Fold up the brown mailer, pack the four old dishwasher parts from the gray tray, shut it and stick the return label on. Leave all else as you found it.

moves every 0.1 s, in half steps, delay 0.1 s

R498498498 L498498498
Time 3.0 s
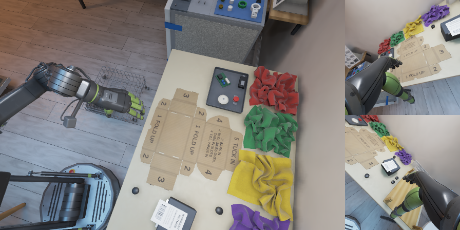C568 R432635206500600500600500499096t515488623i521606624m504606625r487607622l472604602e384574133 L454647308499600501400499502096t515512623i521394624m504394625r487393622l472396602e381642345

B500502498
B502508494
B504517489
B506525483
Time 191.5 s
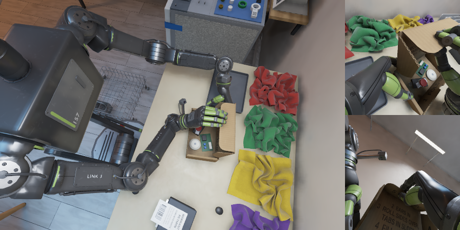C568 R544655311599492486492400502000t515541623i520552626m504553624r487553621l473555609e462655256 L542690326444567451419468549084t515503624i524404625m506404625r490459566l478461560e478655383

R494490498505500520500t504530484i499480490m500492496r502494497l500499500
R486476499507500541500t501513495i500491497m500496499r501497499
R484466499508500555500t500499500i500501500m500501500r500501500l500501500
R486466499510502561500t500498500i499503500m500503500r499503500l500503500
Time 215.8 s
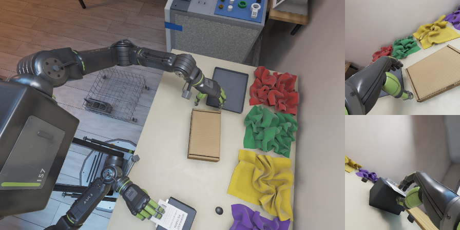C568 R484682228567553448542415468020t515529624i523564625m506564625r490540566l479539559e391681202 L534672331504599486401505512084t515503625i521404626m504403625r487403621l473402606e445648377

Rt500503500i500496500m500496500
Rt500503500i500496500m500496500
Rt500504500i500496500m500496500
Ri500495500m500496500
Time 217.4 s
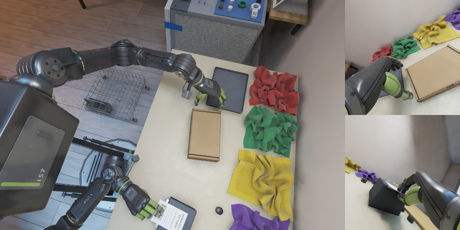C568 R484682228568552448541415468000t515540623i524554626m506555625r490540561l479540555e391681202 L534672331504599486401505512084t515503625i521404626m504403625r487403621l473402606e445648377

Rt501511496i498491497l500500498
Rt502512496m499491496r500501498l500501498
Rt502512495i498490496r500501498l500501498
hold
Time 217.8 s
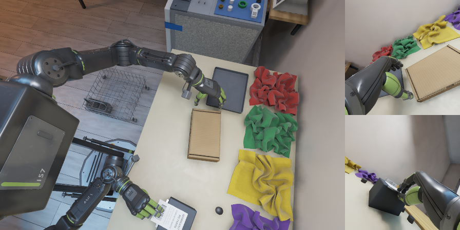C568 R484681228568552448541415468000t515540623i524554626m506555625r490541558l478541553e391681202 L534672331504599486401505512084t515503625i521404626m504403625r487403621l473402606e445648377

R496502500r500501498
R484494505t502512496l500500499
R469480512502498502500
R457456519502488502500e479498483
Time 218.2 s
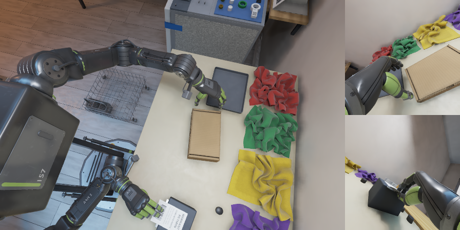C568 R483681229568552448541415468000t516541623i524552625m506553625r490542556l478541551e391681202 L534672331503599486401505512084t515503625i521404626m504403625r487403621l473402606e445648377

R457434515500478500500e480492463
R465424508500470500500e483488449
R474424504500468500500e488486445
R482436503500472500500
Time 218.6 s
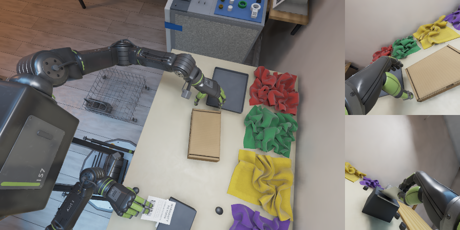C568 R475667233575553461547415475000t516541623i524551625m506552625r490542556l478541551e386680196 L534672331504599486401506512084t515503625i521404626m504403625r487403621l473402606e445648377

R486452503500478498500
R492474501500488498500
R496490500
hold
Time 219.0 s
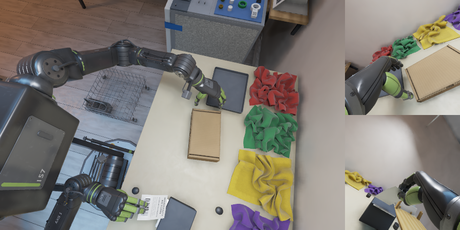C568 R473658234580553471550415482000t516541623i524551625m506552625r490542556l478541551e385677188 L534672331504599486401505512084t515503625i521404626m504403625r487403621l473402606e445648377

hold
hold
Rt500512496m500495497r499501500
R498500496
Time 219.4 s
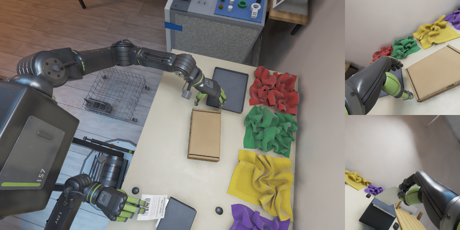C568 R473658234580553471549415482000t516541623i524551625m506552625r490542556l478541551e385677188 L534672331504599486401505512084t515503625i521404626m504403625r487403621l473402606e445648377

hold
hold
hold
R519498509500488502500
R545498523500476502500
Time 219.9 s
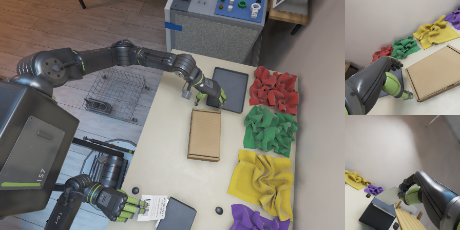C568 R473658233580553471549415482000t515541623i524551625m506553625r489543556l478541551e385677188 L534672331504599486401505512084t515503625i521404626m504403625r487403621l473402606e445648377

R570496537500466502500
R585496546500458504500e578480469
R593494550500452504500e589470464
R595494550500450504500e588464466
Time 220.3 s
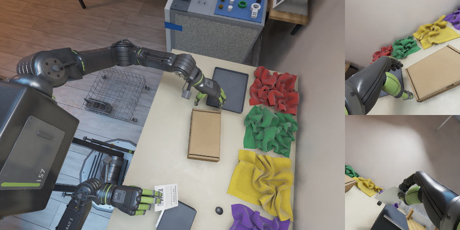C568 R487658242583554490554416495000t515541623i524551625m506553625r489543556l478541551e397675183 L534672331504599486401505512084t515503625i521404626m504403625r487403621l473402606e445648377

R593494550500452504500e588460470
R593494552500452504500e592452476
R595494552500450504500e593446482
R595492552500450504500e595442492
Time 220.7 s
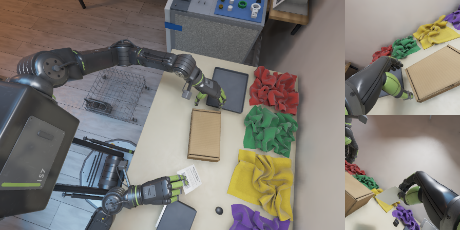C568 R507658255580557518555418516000t515541623i524551625m506553625r489543556l478541551e416666178 L534672331504599486401505512084t515503625i521404626m504403625r487403621l473402606e445648377

R595492552500450504500e598436502
R590492558500450504500e599430517
R572496571500446504500e596428534
R549500585500440504500 L494498498
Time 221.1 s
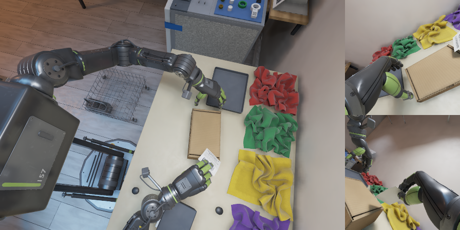C568 R530657270564560548546420538000t515541623i524551625m506553625r489543556l478541551e442649180 L534672331504599486401505512084t515503625i521404626m504403625r487403621l473402606e445648377

R522506596500438504500 L485502487
R501512600500440506500 L474508474
R492534588498450504500 L461514457
R492554564498464502500 L453518449
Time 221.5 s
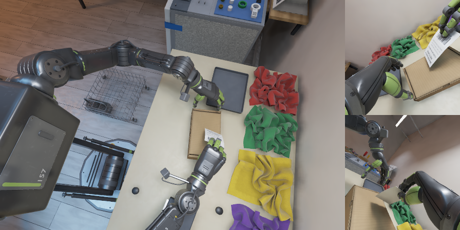C568 R533659290539562569530421554000t515541623i524551625m506553625r489543556l478541551e454641193 L532673329504599486401505512084t515503625i521404626m504403625r487403621l473402606e443649377

R490562523500480502500i497491496 L454520441
R491554487 L458518439
R492546465 L465514446
R493538461 L475510460
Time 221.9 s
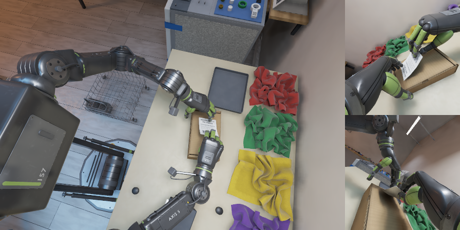C568 R532671297525562574521422559000t515541623i523551625m506553625r489543556l478541551e456642207 L523678317504599486401506512084t515503625i521404626m504403625r487403621l473402606e441654374

R494530468498500500500 L487506479
R493522478
R495512488 L498498500
Rm500495498
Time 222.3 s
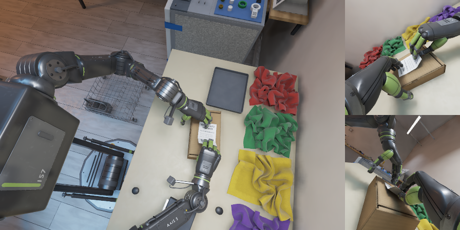C568 R531679290525563573521422559000t515541623i523551625m506552625r489543556l478541551e454645206 L520680312504599486401506512084t515503625i521404626m504403625r487403621l473402606e440656371

hold
hold
hold
R498496498
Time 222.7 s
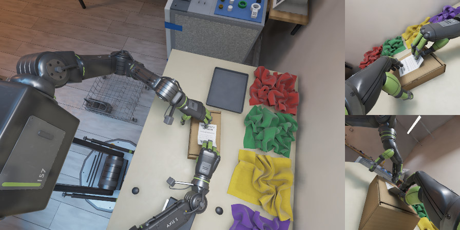C568 R531679290525563573521422559000t515541623i523551625m506553625r489543556l478541551e454646205 L520680312504599486401506512084t515503625i521404626m504403625r487403621l473402606e440656371

R498494498
hold
hold
hold
